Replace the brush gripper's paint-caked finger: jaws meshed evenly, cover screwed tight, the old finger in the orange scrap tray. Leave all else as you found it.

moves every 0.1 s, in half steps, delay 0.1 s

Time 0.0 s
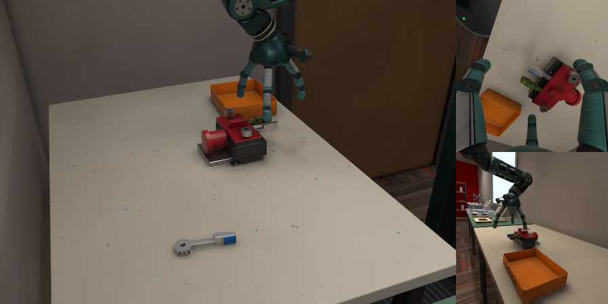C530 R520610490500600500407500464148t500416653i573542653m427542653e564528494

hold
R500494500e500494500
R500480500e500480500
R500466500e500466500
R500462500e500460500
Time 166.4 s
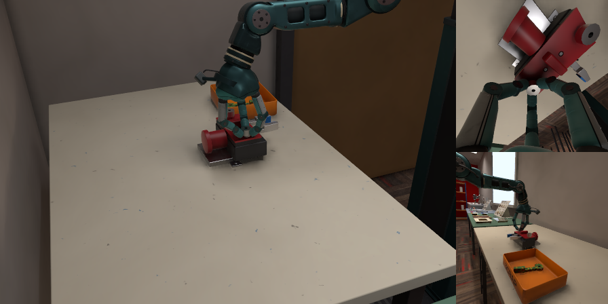C530 R505620472515599508585484550018t500485651i516509651m485509651e575550491

Rt500509496i486493493m514493493
R503496503502498499500t500499500i500500501m501500500
R503494503502494499500t500499500i501500500m499500500
R501496502502490499500t500499499i501501499m499501499
R503496501502460499500t500499499i502501499m499501499
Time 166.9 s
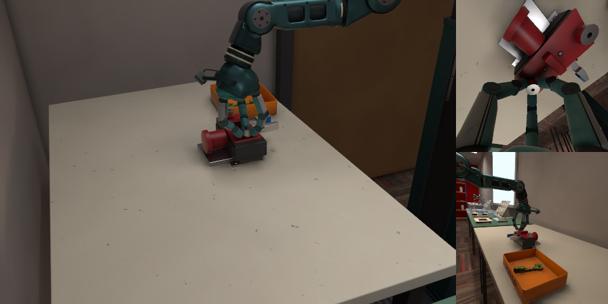C530 R505619472514599509584483552022t500481652i517510652m483510652e575550491

R502496499502420499500t500498499i503502499m497502499
R502498499500396500500t500490500i509505500m490506500
R502500499499390498500t500488501i508505501m491505501
R502500499499390498500t500491501
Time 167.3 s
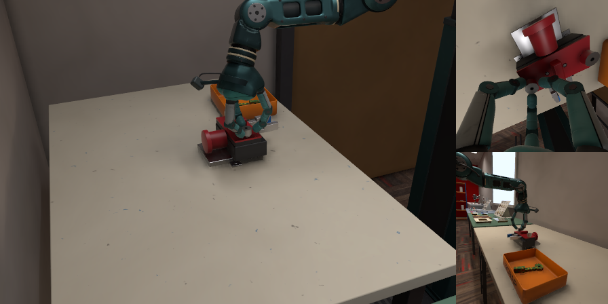C530 R506619472507598516541482589035t500475651i522513651m478513651e572548492

R500500500500390500500
R501500502498388501500
R503500501499388498500
R501498502499390498500
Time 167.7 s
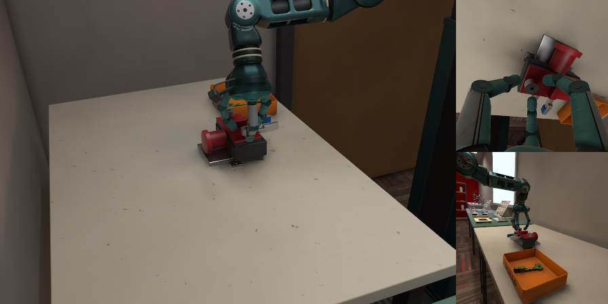C530 R506619472493598516463482591045t500469652i526515652m473515652e566545491

R500498500500390500500
R500500500500392500500
R501500502502392499500
R501500502502390499500
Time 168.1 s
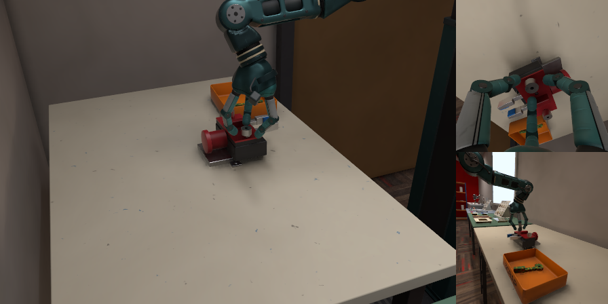C530 R506619472483598506409482536045t500469652i526515652m473515652e561542488

R500500500500390500500
R500500500499390498500
R500500500502390499500
R498498501502390499500
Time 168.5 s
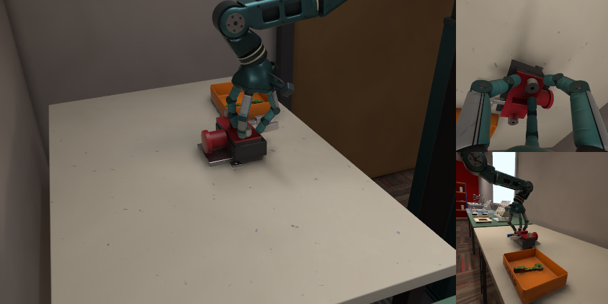C530 R506619473484598492411482459045t500469652i526515652m473515652e561541486

R498500501500390500500
R498500501500390500500
R500500500501390502500
R500500500501390502500
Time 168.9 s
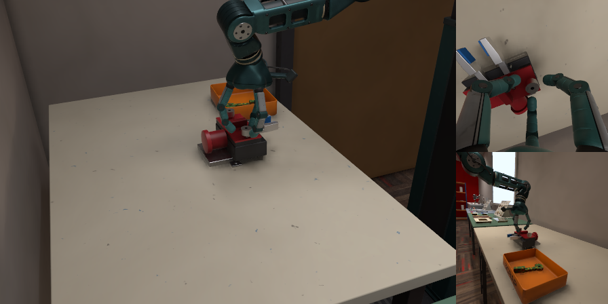C530 R505618473494598483468482407045t500469652i526515652m473515652e565544485

R500500500500390500500
R497500499500390500500
R497500499501388502500
R499500498501390502500
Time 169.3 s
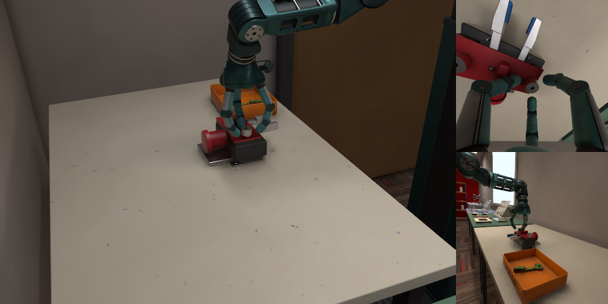C530 R505619472509598484546482413045t500469652i526515652m473515652e571547487

R499500498500390500500
R500502500500390500500
R502504499501392502500
R500502500499422503500
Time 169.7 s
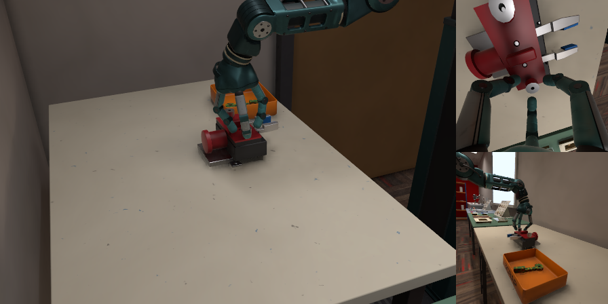C530 R505619472517598497597482482045t500469652i526515652m473515652e575549489

R498500501498464501500
R498500501500492500500
R500500500
hold
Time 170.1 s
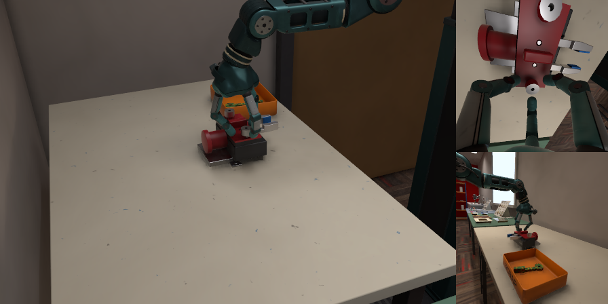C530 R505619472517598500598483498045t500469652i526515652m473515652e575550490

Ri499500500m501500500
Rt500505500i495497500m505497500
R503500501500502500500t500511500i490494500m510494500
R503502501500506500500i490494500m510494500
